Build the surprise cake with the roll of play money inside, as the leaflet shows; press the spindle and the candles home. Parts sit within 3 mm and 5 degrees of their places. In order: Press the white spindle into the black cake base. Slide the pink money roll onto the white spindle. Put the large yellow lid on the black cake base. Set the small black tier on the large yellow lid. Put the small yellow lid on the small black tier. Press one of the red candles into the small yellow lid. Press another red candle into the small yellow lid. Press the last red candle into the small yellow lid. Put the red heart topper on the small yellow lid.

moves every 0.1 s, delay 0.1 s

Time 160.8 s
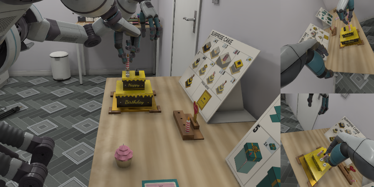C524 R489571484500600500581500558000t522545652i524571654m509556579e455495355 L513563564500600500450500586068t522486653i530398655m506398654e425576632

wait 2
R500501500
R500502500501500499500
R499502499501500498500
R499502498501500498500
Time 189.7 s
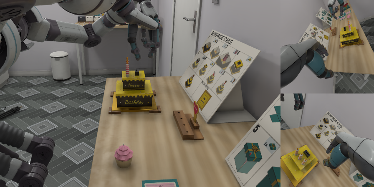C524 R507562464504600501591496542014t521533653i523583655m509554593e445502341 L513563564500600500450500586068t522486653i530398655m506398654e425576632

R528504480500509499500
R528506481500509499500
R528507481500509499500e503508499
R528509481500509499500
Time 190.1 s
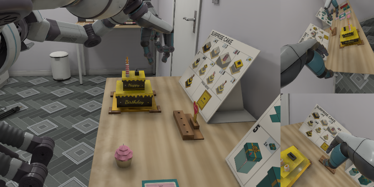C524 R519564455504600501596495529014t521533653i523583655m509554593e444504340 L513563564500600500450500586068t522486653i530398655m506398654e425576632

R527511481500509499500
R527511481500509499500
R527511481500509499500
R527511481500508499500
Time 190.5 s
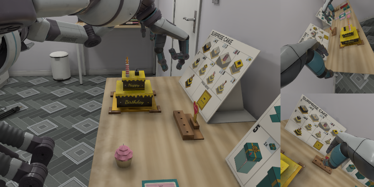C524 R530568447505600501599495516014t521533653i523583655m509554593e446507340 L513563564500600500450500586068t522486653i530398655m506398654e425576632

R526512481499508499500
R526512481499509499500
R527511482500509499500e507506503
R524514484500507499500e507507503
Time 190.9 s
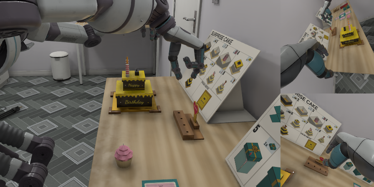C524 R543573438506600500600494502014t521533653i523583655m509554593e449509342 L513563564500600500450500586068t522486653i530398655m506398654e425576632

R517521488500505499500e506510501
R509525493500503499500
R503527498
R500522500
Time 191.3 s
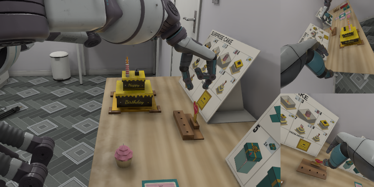C524 R549581434506600500600494496014t521533653i523583655m509554593e450512342 L513564564500600500450500586068t522486653i530398655m506398654e425577632

R499515501
R499507500
R500503500
R500501500
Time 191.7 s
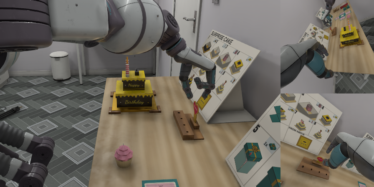C524 R549587434506600500600494496014t521533653i523583655m509554593e451514342 L513563564500600500450500586068t522486653i530398655m506398654e425576632

hold
hold
R500501500
R500503500
R500506500
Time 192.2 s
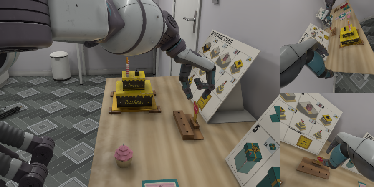C524 R549588434507600500600493496014t521533653i523583655m509554593e452514342 L513563564500600500450500586068t522486653i530398655m506398654e425576632

R500508500
R500511500
R500512500
R500512501
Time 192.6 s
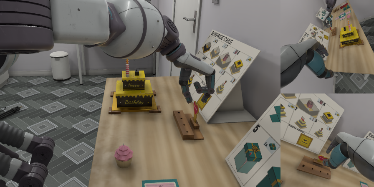C524 R549592434506600500600494496014t521533653i523583655m509554593e452515342 L513563564500600500450500586068t522486653i530398655m506398654e425576632

R500511501
R500511500
R500510500
R500507500
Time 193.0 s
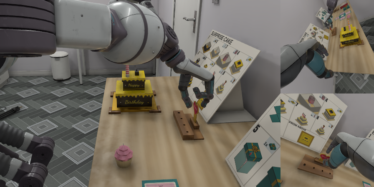C524 R549596434506600500600494496014t521533653i523583655m509554593e453516343 L513563564500600500450500586068t522486653i530398655m506398654e425576632

R500504500
R500502500
hold
hold
